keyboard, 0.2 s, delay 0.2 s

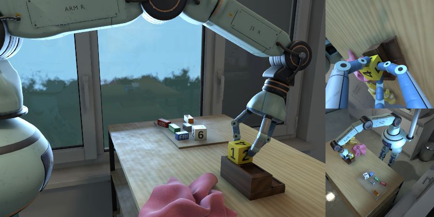R 220 267 647, -38 91 -15, 75 21 -62, 28, tips 0 -32 146, 2 1 143, -26 15 146. Base. Camera 352, 0 24 97, 100 0 0

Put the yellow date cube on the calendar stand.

> f2 x15 thumb 0 -1 0 index 1 0 0 middle -1 1 0
